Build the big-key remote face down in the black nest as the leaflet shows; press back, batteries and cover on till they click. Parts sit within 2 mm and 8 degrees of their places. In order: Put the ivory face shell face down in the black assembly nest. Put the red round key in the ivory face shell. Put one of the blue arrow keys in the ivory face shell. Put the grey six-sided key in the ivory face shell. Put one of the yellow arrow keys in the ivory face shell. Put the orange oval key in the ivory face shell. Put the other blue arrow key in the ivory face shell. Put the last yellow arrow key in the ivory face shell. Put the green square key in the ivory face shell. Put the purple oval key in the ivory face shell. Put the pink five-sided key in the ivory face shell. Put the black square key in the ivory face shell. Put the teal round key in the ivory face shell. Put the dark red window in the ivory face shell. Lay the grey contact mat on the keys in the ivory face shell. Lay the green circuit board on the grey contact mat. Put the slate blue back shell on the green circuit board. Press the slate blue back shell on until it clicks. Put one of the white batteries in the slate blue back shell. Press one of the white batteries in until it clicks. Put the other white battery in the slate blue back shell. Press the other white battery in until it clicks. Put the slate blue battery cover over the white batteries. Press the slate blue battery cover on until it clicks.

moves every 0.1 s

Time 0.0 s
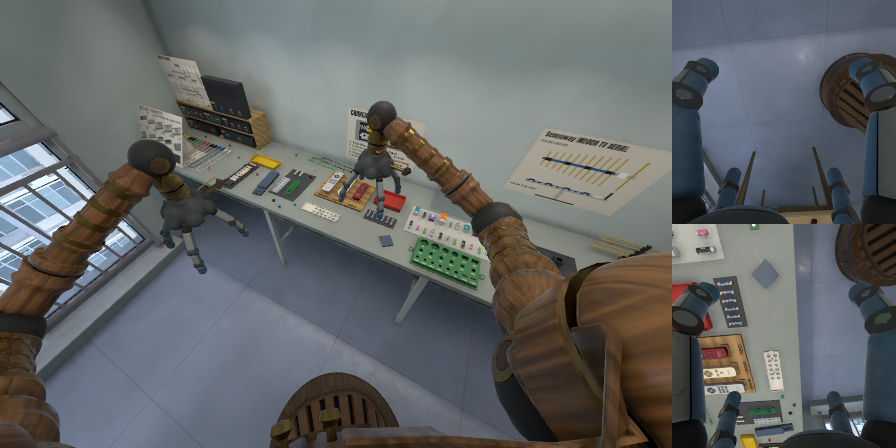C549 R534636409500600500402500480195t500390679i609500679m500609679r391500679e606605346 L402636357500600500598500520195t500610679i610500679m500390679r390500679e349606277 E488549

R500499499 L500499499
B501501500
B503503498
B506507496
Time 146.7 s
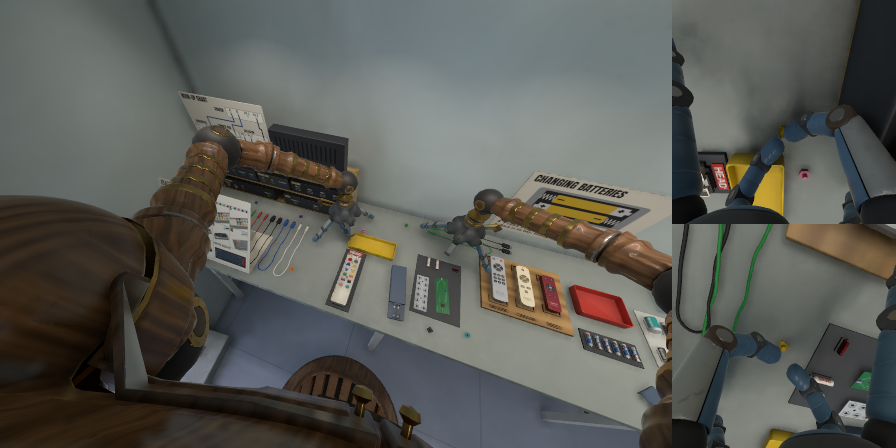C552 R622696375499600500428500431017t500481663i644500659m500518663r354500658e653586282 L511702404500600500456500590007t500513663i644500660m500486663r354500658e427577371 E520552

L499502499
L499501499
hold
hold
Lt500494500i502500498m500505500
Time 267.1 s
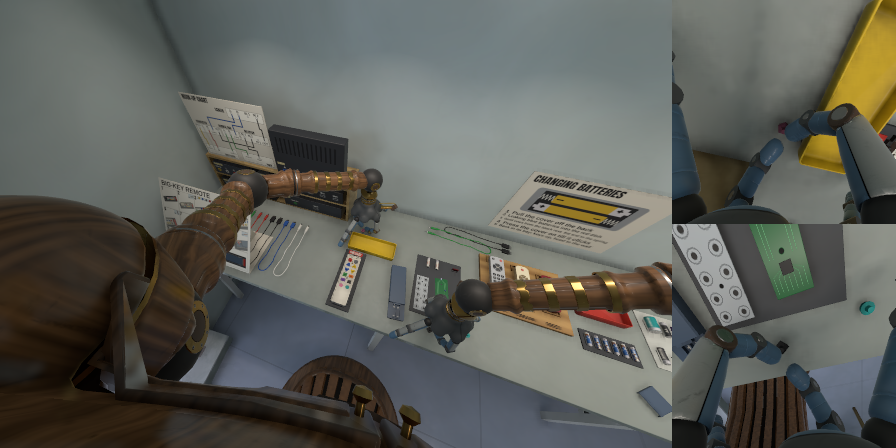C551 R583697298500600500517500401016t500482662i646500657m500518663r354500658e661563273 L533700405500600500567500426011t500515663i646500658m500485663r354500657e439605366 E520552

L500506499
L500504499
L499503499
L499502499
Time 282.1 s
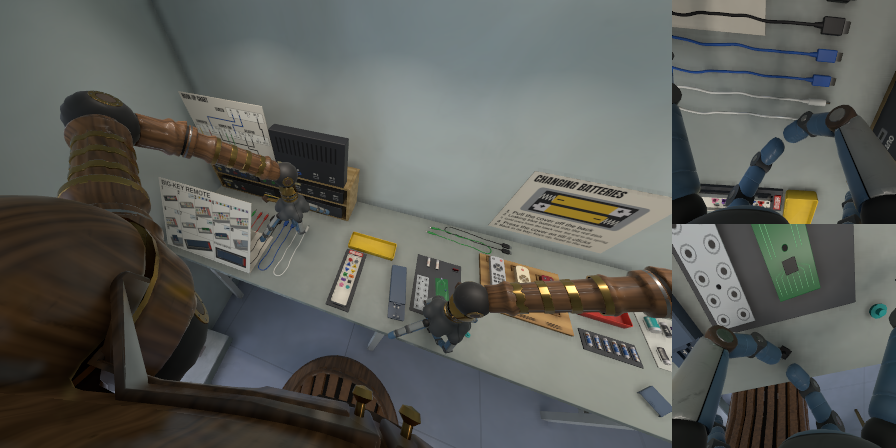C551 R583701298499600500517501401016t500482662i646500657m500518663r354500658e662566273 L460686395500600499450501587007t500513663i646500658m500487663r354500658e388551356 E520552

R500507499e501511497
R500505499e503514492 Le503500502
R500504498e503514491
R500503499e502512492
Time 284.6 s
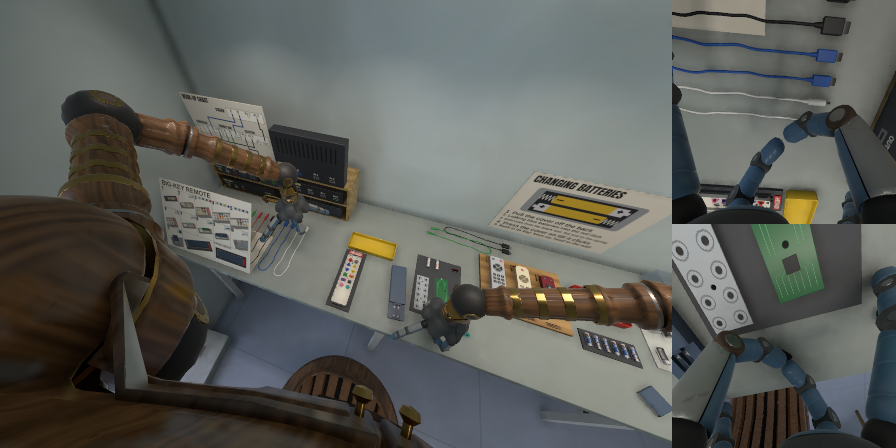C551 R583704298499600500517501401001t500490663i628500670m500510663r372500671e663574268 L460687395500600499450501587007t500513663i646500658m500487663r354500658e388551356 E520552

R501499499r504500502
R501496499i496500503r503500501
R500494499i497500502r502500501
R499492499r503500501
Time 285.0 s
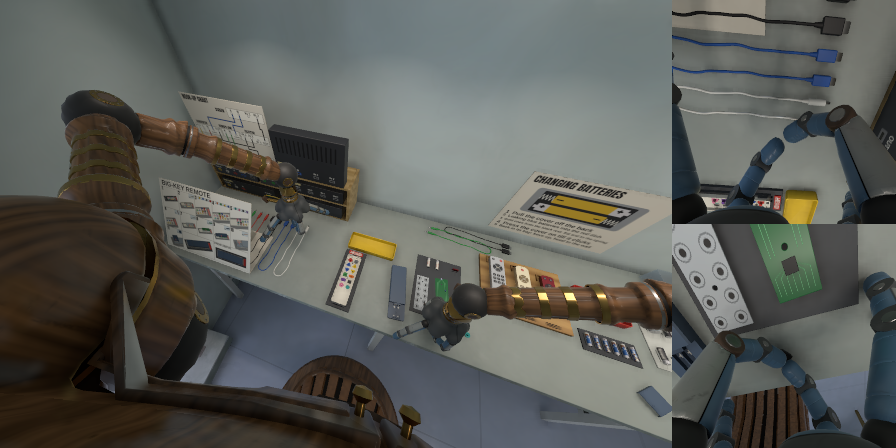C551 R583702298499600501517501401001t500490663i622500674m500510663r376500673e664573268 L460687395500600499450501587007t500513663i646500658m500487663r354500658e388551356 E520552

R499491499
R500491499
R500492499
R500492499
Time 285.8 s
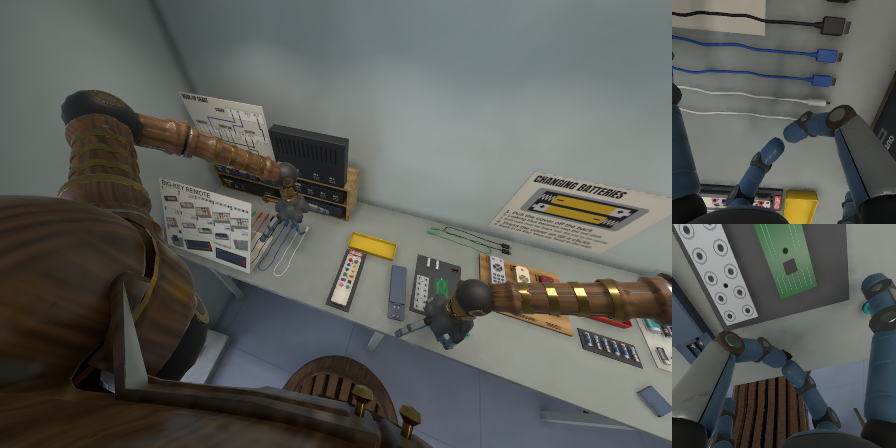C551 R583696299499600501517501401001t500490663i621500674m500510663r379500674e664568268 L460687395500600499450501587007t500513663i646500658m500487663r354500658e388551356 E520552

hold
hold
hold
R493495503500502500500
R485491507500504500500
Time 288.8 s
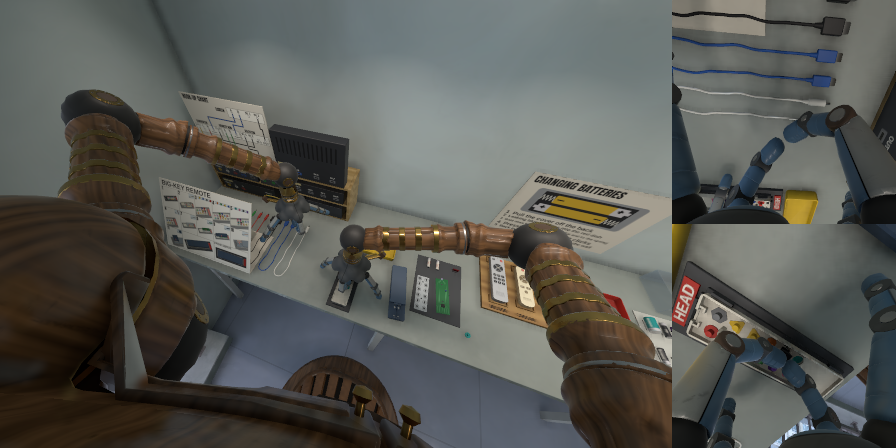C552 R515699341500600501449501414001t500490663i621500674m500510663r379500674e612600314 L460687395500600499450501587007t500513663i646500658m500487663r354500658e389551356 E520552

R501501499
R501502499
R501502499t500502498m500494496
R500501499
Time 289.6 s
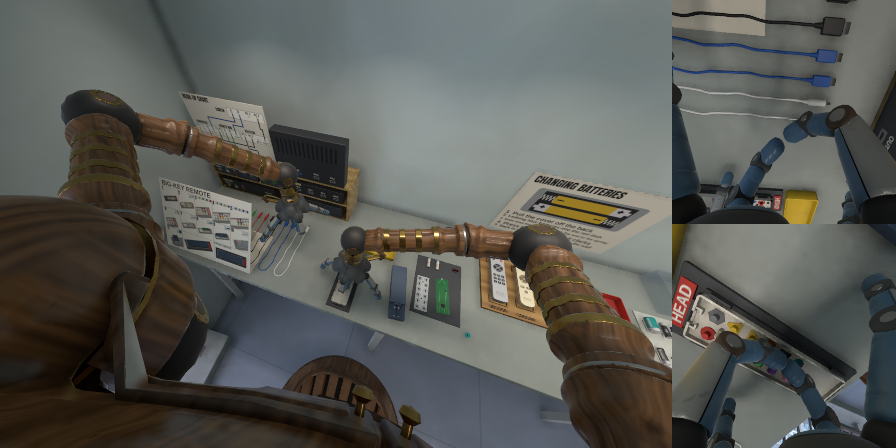C552 R515700341500600501449501414000t500492661i621500674m500509663r379500674e612601314 L460687395500600499450501587007t500513663i646500658m500487663r354500658e389551356 E520552

hold
hold
hold
hold
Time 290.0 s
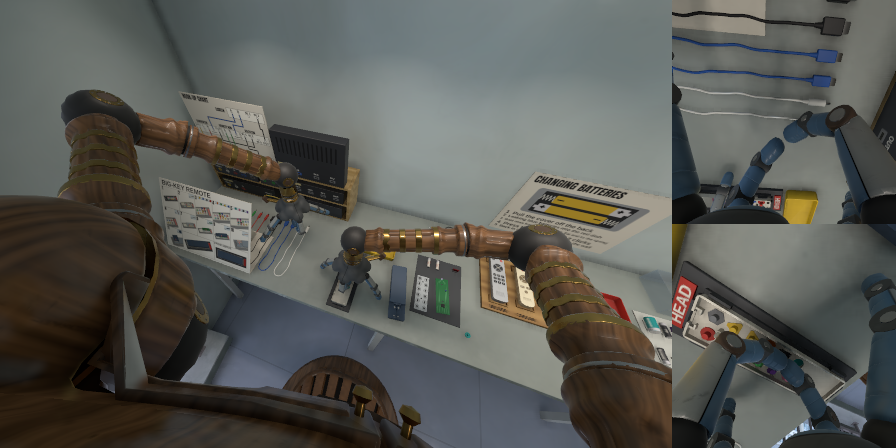C552 R515700341500600501449501414000t500492660i621500674m500507661r379500674e612601314 L460687395500600499450501587007t500513663i646500658m500487663r354500658e389551356 E520552

hold
R501501499
hold
hold
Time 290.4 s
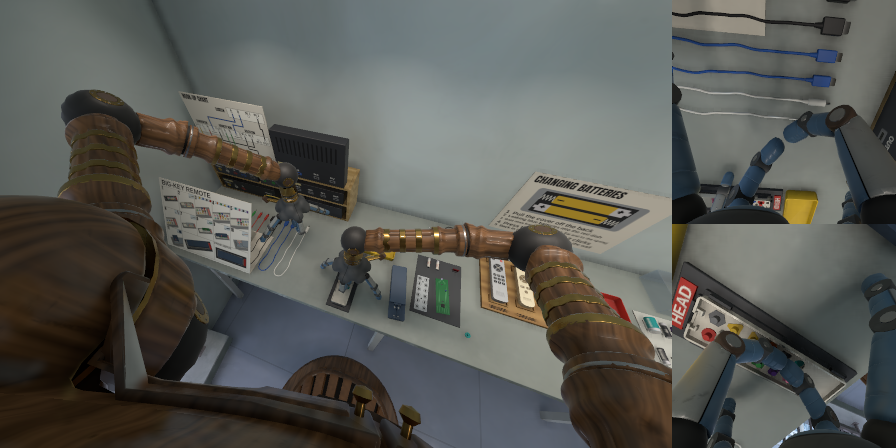C552 R515700341500600501449501414000t500491661i621500674m500506660r379500674e612601314 L460687395500600499450501587007t500513663i646500658m500487663r354500658e389551356 E520552

hold
hold
hold
hold
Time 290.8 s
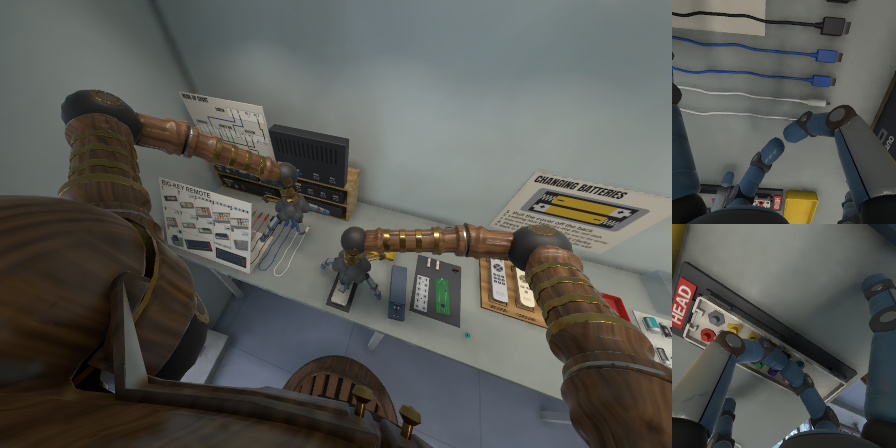C552 R515700341500600501449501414000t500491661i621500674m500506660r379500674e612601314 L460687395500600499450501587007t500513663i646500658m500487663r354500658e389551356 E520552

hold
hold
hold
hold
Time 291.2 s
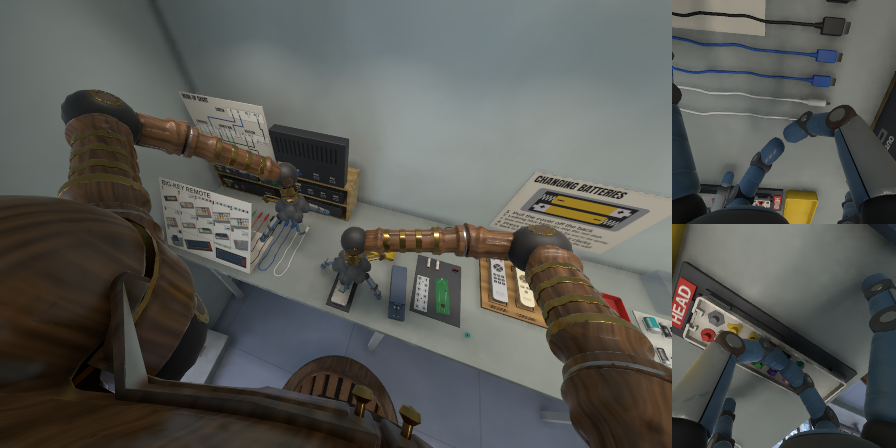C552 R515701341500600501449501414000t500491661i621500674m500506660r379500674e612601314 L460687395500600499450501587007t500513663i646500658m500487663r354500658e389551356 E520552

hold
hold
hold
hold
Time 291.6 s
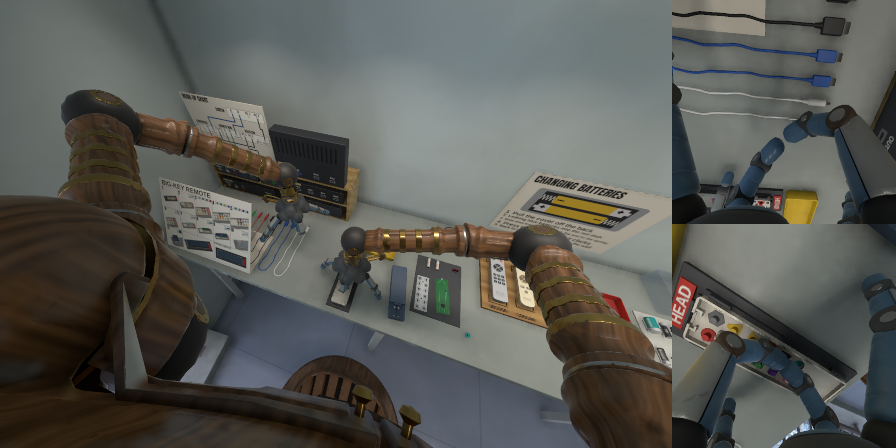C552 R515700341500600501449501414000t500491661i621500674m500506660r379500674e612601314 L460687395500600499450501587007t500513663i646500658m500487663r354500658e389551356 E520552

hold
hold
hold
hold
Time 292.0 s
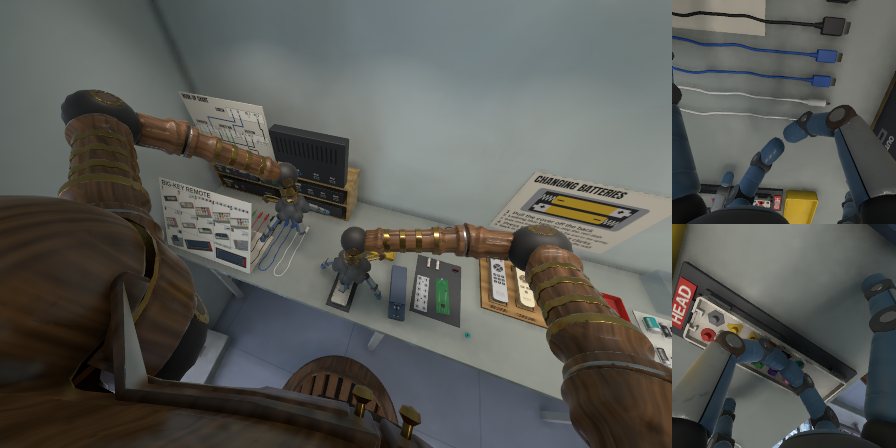C552 R515700341500600501449501414000t500491661i621500674m500506660r379500674e612601314 L460687395500600499450501587007t500513663i646500658m500487663r354500658e389551356 E520552

hold
hold
hold
hold
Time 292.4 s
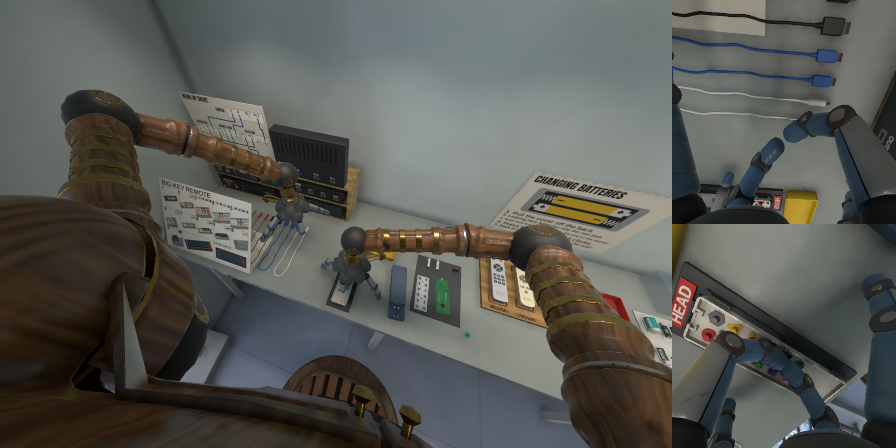C552 R515700341500600501449501414000t500491661i621500674m500506660r379500674e612601314 L460687395500600499450501587007t500513663i646500658m500487663r354500658e389551356 E520552

hold
hold
hold
hold
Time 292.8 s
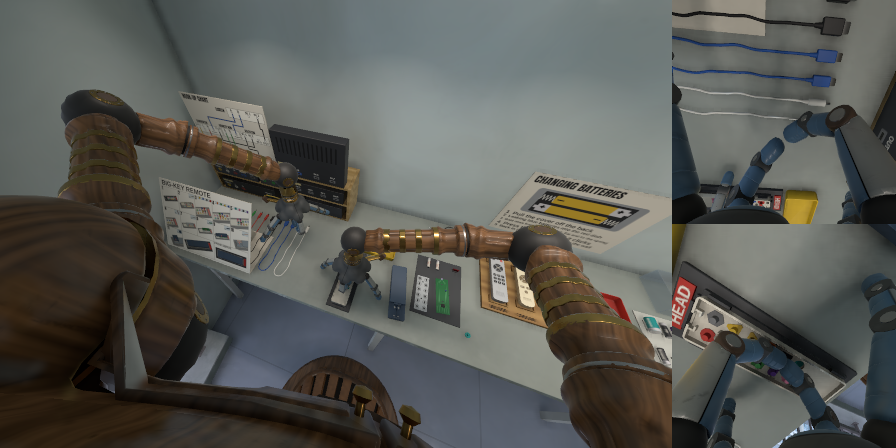C552 R515701341500600501449501414000t500491661i621500674m500506660r379500674e612601314 L460687395500600499450501587007t500513663i646500658m500487663r354500658e389551356 E520552

hold
hold
hold
hold
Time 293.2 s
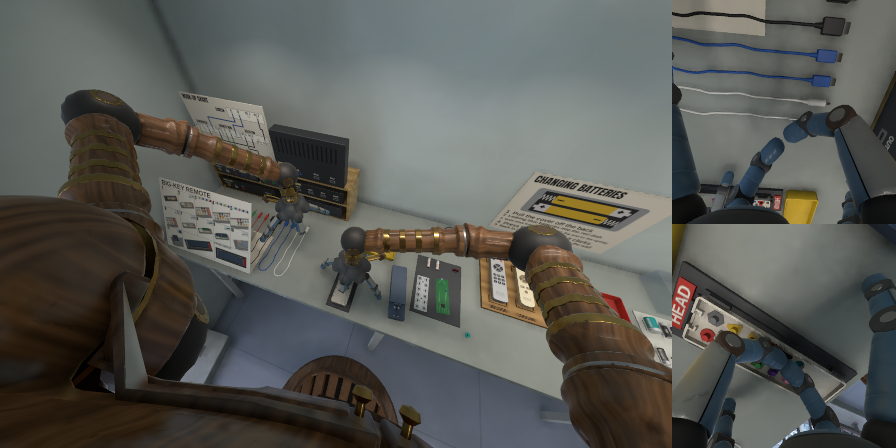C552 R515701341500600501449501414000t500490662i621500674m500507661r379500674e612601314 L460687395500600499450501587007t500513663i646500658m500487663r354500658e389551356 E520552

hold
hold
hold
hold
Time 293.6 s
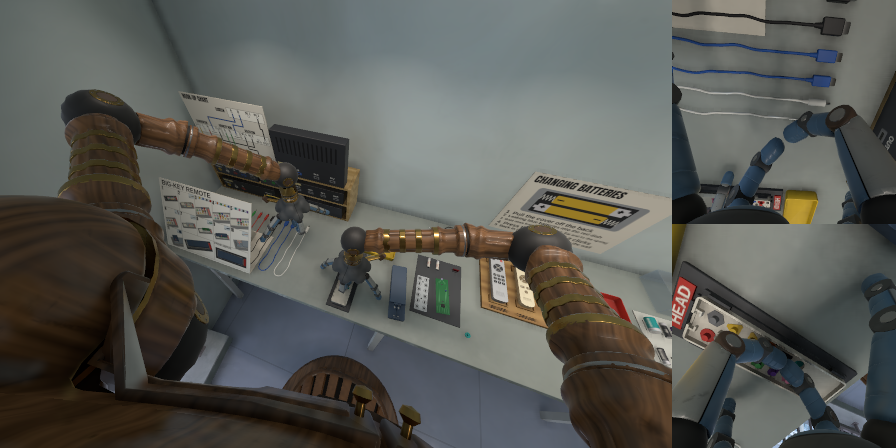C552 R515701341500600501449501414000t500490662i621500674m500507661r379500674e612601314 L460687395500600499450501587007t500513663i646500658m500487663r354500658e389551356 E520552

hold
hold
hold
hold
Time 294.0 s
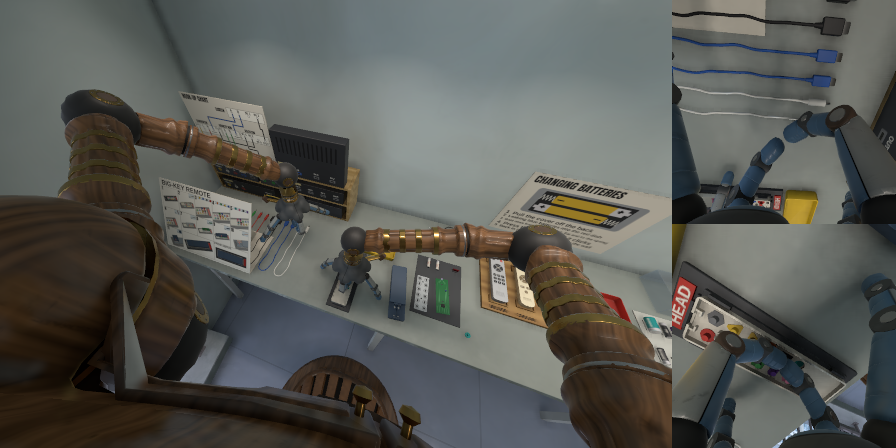C552 R515701341500600501449501414000t500490662i621500674m500507661r379500674e612601314 L460687395500600499450501587007t500513663i646500658m500487663r354500658e389551356 E520552

hold
hold
hold
hold
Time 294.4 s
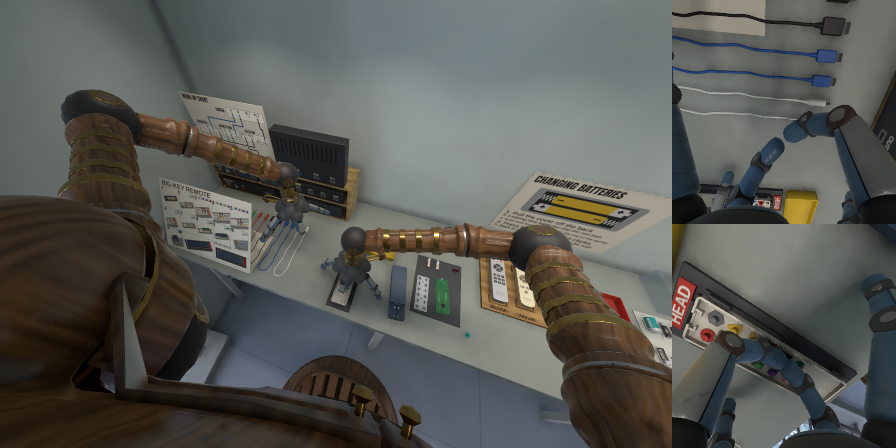C552 R515701341500600501449501414000t500491662i621500674m500506661r379500674e612601314 L460687395500600499450501587007t500513663i646500658m500487663r354500658e389551356 E520552

hold
hold
hold
hold
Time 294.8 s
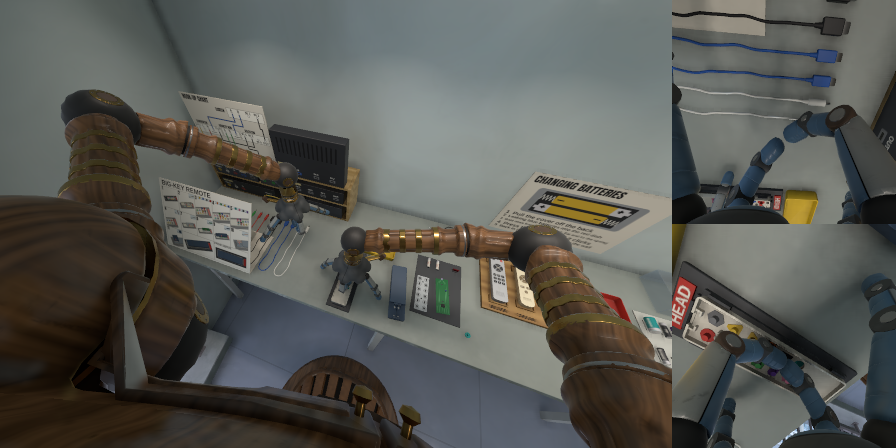C552 R515701341500600501449501414000t500491662i621500674m500506661r379500674e612601314 L460687395500600499450501587007t500513663i646500658m500487663r354500658e389551356 E520552

hold
hold
Ri501500499m500499499r499500499
R500498499t500499500i510500494m500503501r490500494
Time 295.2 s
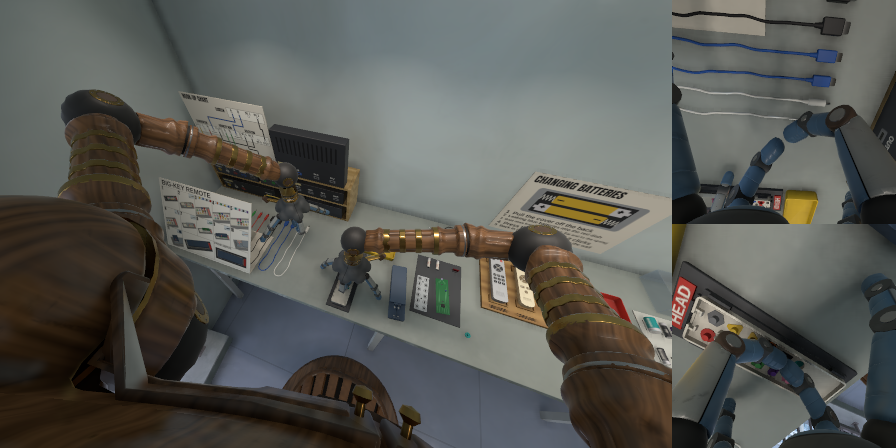C552 R515701341500600501449501414000t500491662i622500674m500507660r378500674e612601314 L460687395500600499450501587007t500513663i646500658m500487663r354500658e389551356 E520552

Rt500495501i516500490m500507502r483500490
R501497499t500493501i517500489m500509502r478500486
R501497498t500495501i514500490r484500488
R501496498i510500492m500504501r491500492
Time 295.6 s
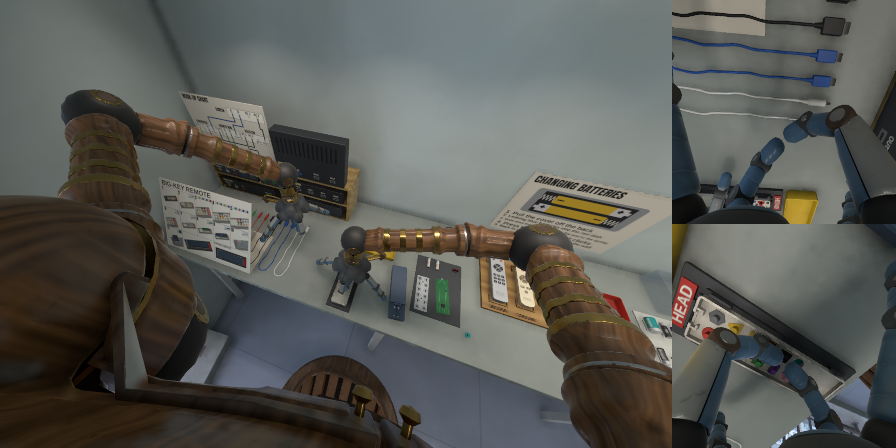C552 R515700341500600501449501414010t500485663i640500662m500515662r357500660e612601314 L460687395500600499450501587007t500513663i646500658m500487663r354500658e389551356 E520552

R501494499i507500494
R500491499
R500490499
R500490499
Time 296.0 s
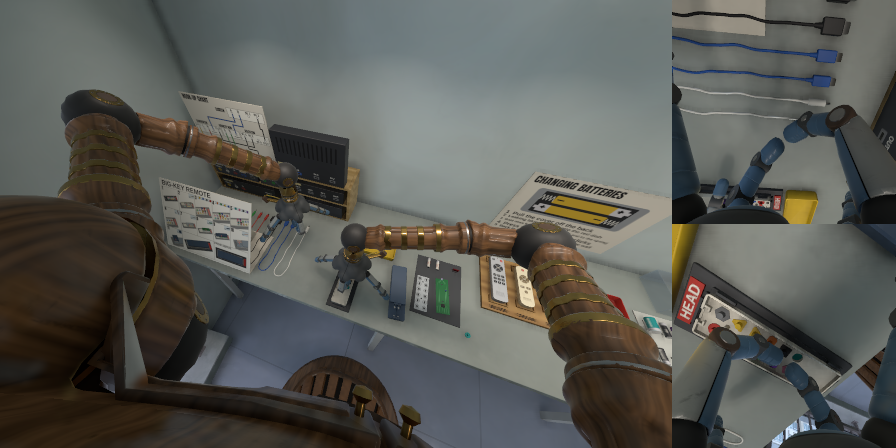C552 R515696341500600501449501414011t500485663i645500658m500515663r354500657e613599314 L460687395500600499450501587007t500513663i646500658m500487663r354500658e389551356 E520552

R501492499e500494503
R501494499
hold
hold
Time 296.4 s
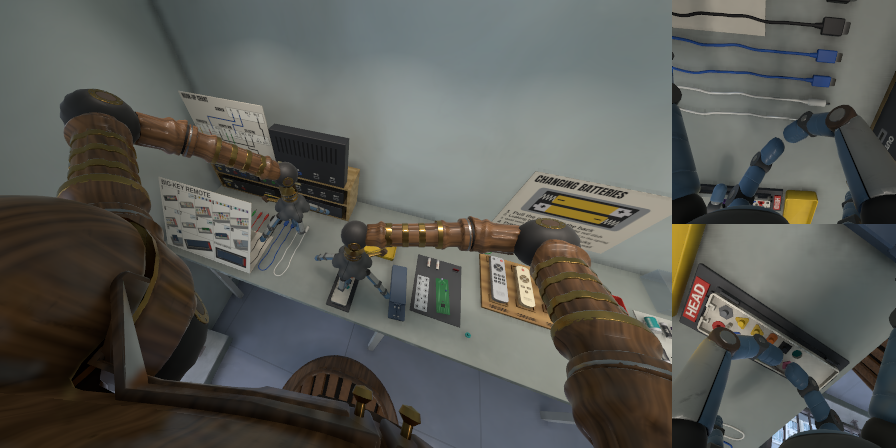C552 R515694341500600501449501414011t500485663i646500657m500515663r354500657e613597315 L460686395500600499450501587007t500513663i646500658m500487663r354500658e389551356 E520552

hold
R508496494499499500500t500499500m500501500
R517492490499498500500t500498500m500502500
R527491486500497500500m500502500
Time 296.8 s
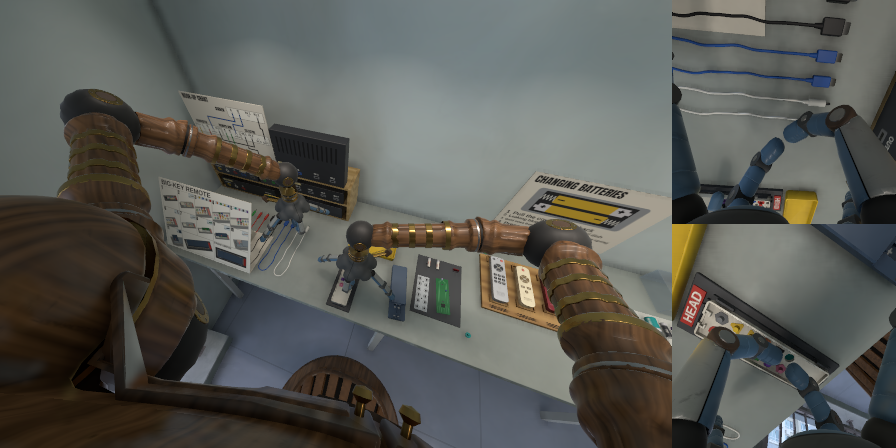C552 R520692339500600501451500413013t500483663i646500657m500516663r354500657e617596313 L460686395500600499450501587007t500513663i646500658m500487663r354500658e389551356 E520552

R533492483499497500500
R539495480499496500500t500499500e533489481
R542498479500496499500e535487478
R544500477500495499500e535489474
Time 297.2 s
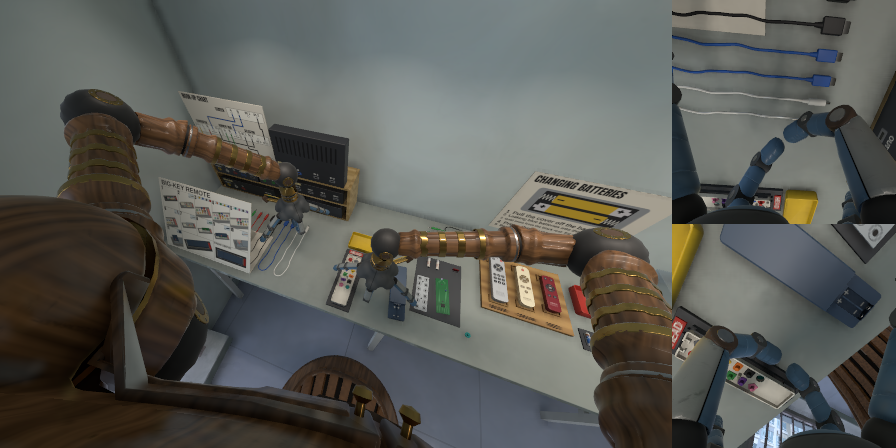C552 R537690330500600501456501410015t500482663i646500657m500517663r354500657e631591305 L460687395500600499450501587007t500513663i646500658m500487663r354500658e388551356 E520552

R544500477499495500500e536488472
R544500477499496500500
R545499477499496499500
R545500477499495500500
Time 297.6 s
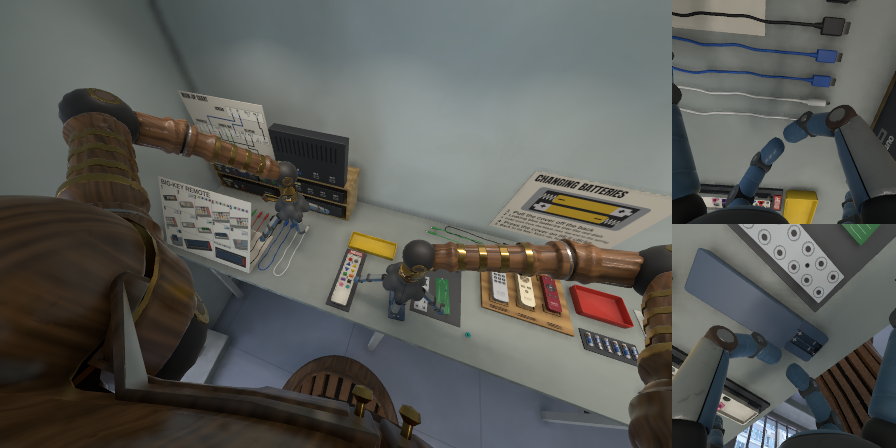C552 R556690321500600500463500407015t500482663i646500657m500517663r354500657e647585291 L460686395500600499450501587007t500513663i646500658m500487663r354500658e388550356 E520552

R545500477500495500500
R545500477500495500500
R545500478500496499500
R544500479499496499500
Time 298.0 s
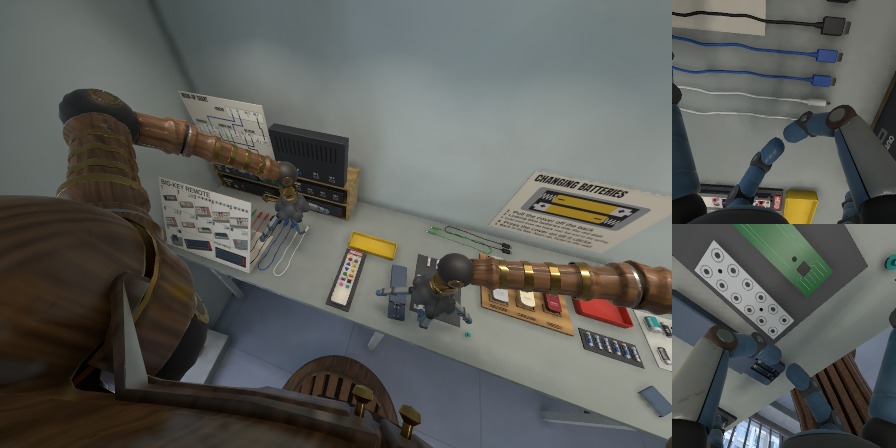C551 R576690311500600500470500405015t500482663i646500657m500517663r354500657e661577273 L460686395500600499450501587007t500513663i646500658m500487663r354500658e388550356 E520552

R542500479499495500500
R543501479500495500500
R544502479500496499500
R543501480500496500500
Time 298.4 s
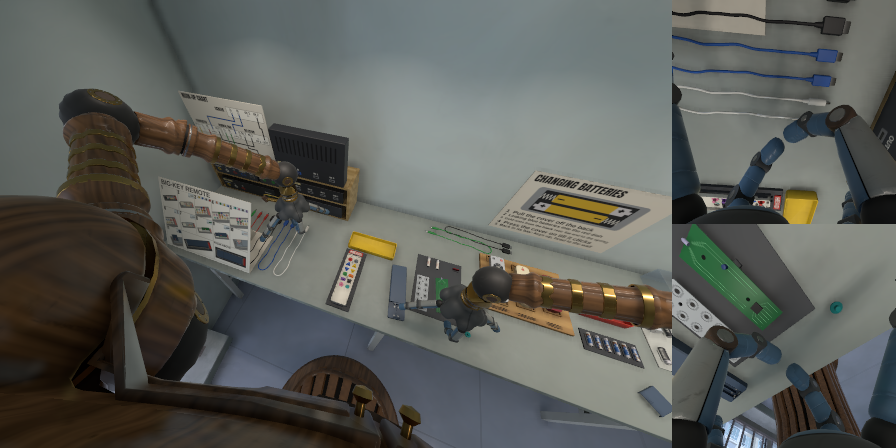C551 R595691303500600500477500403015t500482663i646500657m500517663r354500657e669568256 L460686395500600499450501587007t500513663i646500658m500487663r354500658e388551356 E520552

R541502481500496500500
R537506483500497500500
R531509486500498500500
R524510489
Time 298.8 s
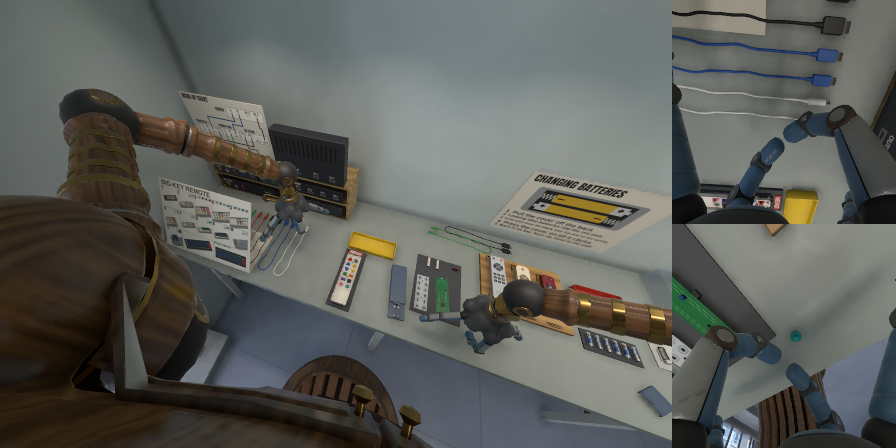C551 R610694296499600500482500402015t500482663i646500657m500517663r354500657e673561241 L460686396500600499450501587007t500513663i646500658m500487663r354500658e388551356 E520552

R516508493500499499500
R508504496
hold
hold
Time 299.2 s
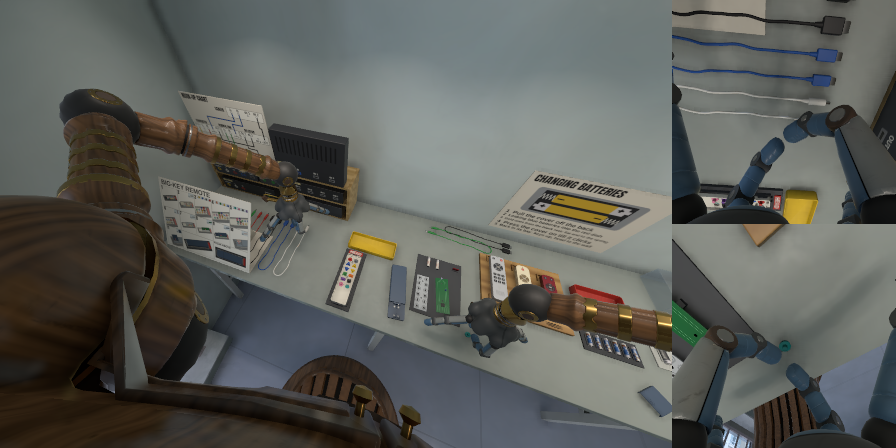C551 R613696295500600500482500402015t500482663i646500657m500517663r354500657e673561239 L460686396500600499450501587007t500513663i646500658m500487663r354500658e388551356 E520552

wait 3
R499499499
hold
R499499499
hold
hold
R500503499
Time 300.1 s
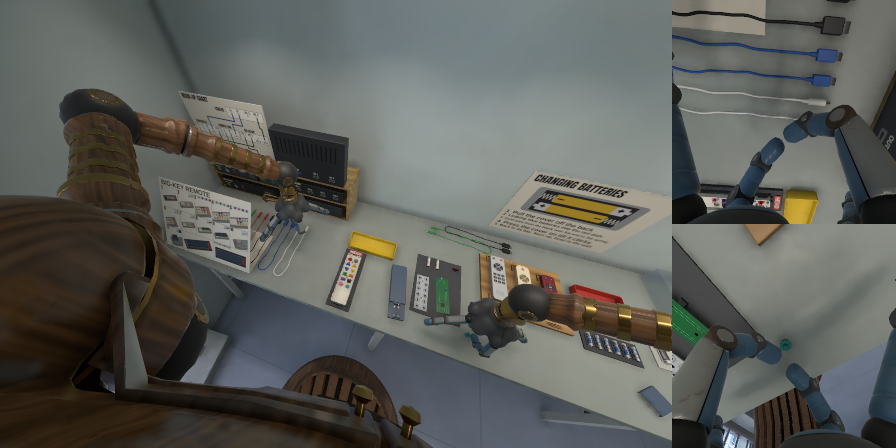C551 R613695295500600500482500402015t500482663i646500657m500517663r354500657e673561239 L460686395500600499450501587007t500513663i646500658m500487663r354500658e388551356 E520552

R501507498
R501508498
R501508498e500514496
R501508498e501518490
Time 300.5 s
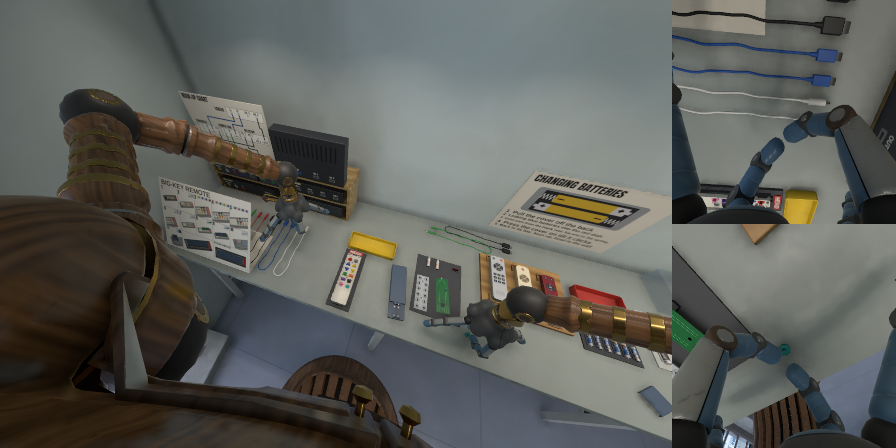C551 R613699294500600500482500402015t500482663i646500657m500517663r354500657e673564238 L460686395500600499450501587007t500513663i646500658m500487663r354500658e388550356 E520552

R501508498500500500500e500517492
R500507499e500512497
R500506499e499508501
R499504499e499506502
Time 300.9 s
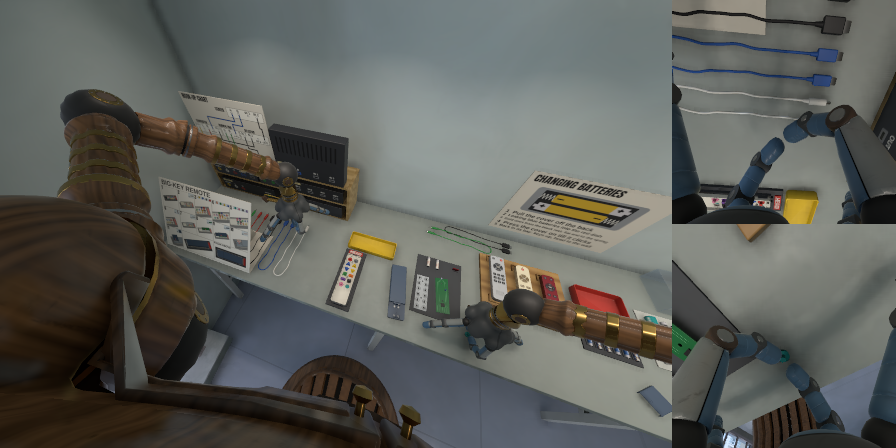C551 R614703294500600500482500402015t500482663i646500657m500517663r354500657e673570235 L460686395500600499450501587007t500513663i646500658m500487663r354500658e388551357 E520552

R500502499
R500502499
R500500499t500503500m500497500
Rt500505500m500495500
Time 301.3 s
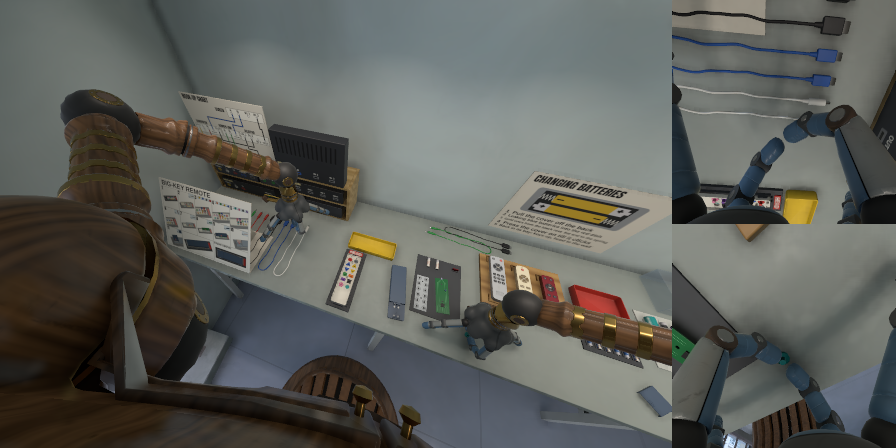C551 R614704294500600500482500402015t500483663i646500657m500517663r354500657e673571235 L460686396500600499450501587007t500513663i646500658m500487663r354500658e388551356 E520552

hold
Rt500505500m500495500
Rt500505500m500495500
Rt500505500m500495500
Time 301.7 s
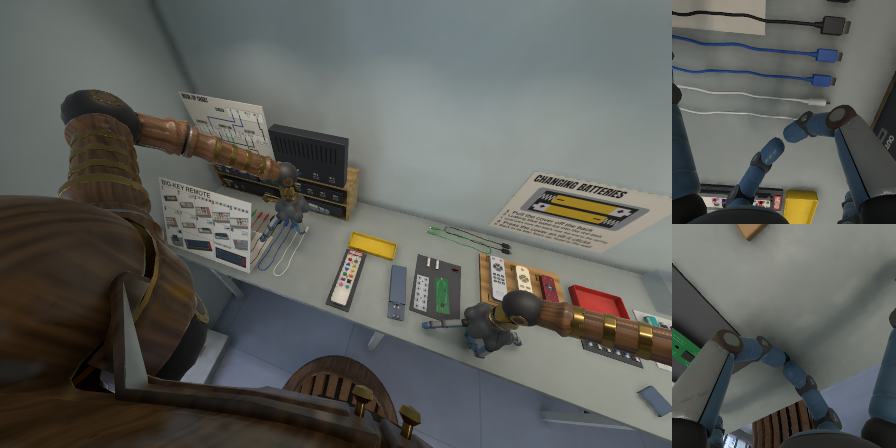C551 R614704294500600500482500402003t500489663i646500657m500512663r354500657e673571235 L460686396500600499450501587007t500513663i646500658m500487663r354500658e388551356 E520552

Rt500500499m500499499
Rt500501497i498500502m500496496r502500502
Rt500502497i495500505m500495495r505500504
Rt500503498i492500506r507500506
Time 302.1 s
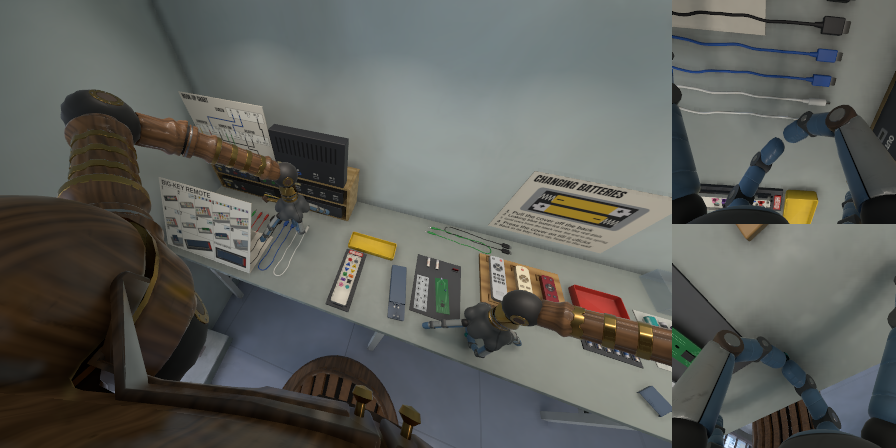C551 R614704294500600500482500402001t500489662i644500659m500510662r356500659e673571235 L460686396500600499450501587007t500513663i646500658m500487663r354500658e388551356 E520552

Ri492500506r508500506
Ri492500506r508500506
Ri492500505r508500506
Ri492500505r507500505
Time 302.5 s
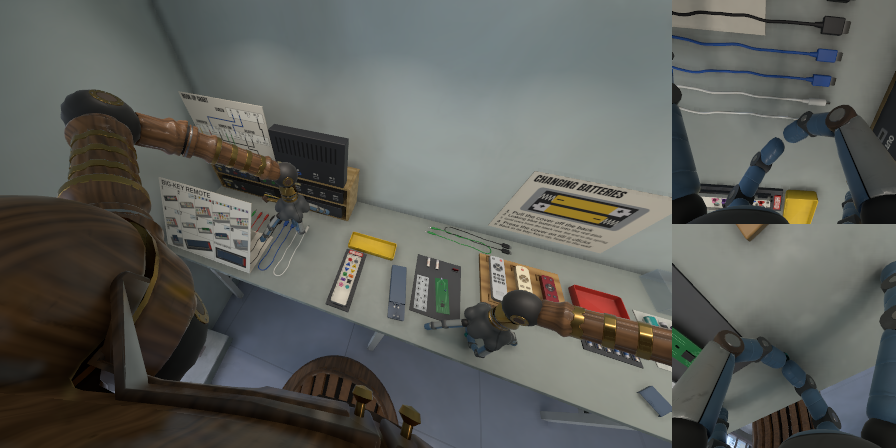C551 R614704294500600500482500402001t500489662i635500666m500510662r365500666e673571235 L460686396500600499450501587007t500513663i646500658m500487663r354500658e388551356 E520552

Ri492500505r507500505
Ri494500504r508500505
R499498499i495500503r508500505
R499496499i494500504r508500504
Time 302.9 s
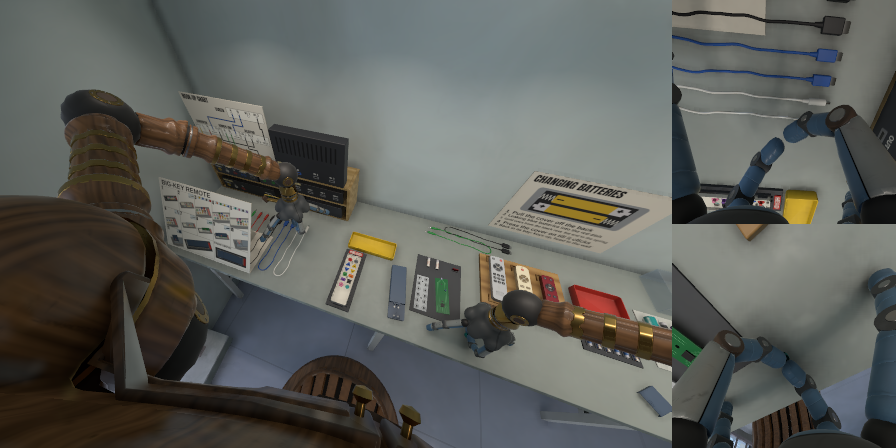C551 R614703294500600500482500402001t500489662i626500671m500510662r374500672e673571235 L460686396500600499450501587007t500513663i646500658m500487663r354500658e388551356 E520552

R500493499
R500492499
R500491499
R500490499
